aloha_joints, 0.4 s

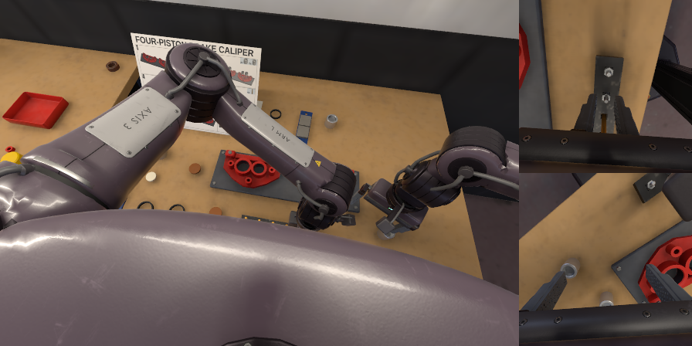R joints 83 71 -104 131 -76 -15 -2, 315 -261 128, 0 0 -100, 49 87 0, 110. L joints 80 -9 -116 99 -67 -13 108, 258 -86 50, 0 0 -100, -100 0 0, 24. Torso joints 862. Base. Camera 115 8 691, 42 8 -90, 19 -98 0
[1.403, -0.161, -2.026, 1.732, -1.172, -0.232, 1.890, 0.21, 1.442, 1.247, -1.809, 2.291, -1.323, -0.267, -0.037, 1.00, 0.862, 0.000, 0.000, 0.000]

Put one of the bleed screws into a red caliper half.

[1.362, -0.171, -2.065, 1.687, -1.130, -0.260, 1.854, 0.00, 1.442, 1.246, -1.809, 2.291, -1.323, -0.268, -0.036, 1.00, 0.862, 0.000, 0.000, 0.000]
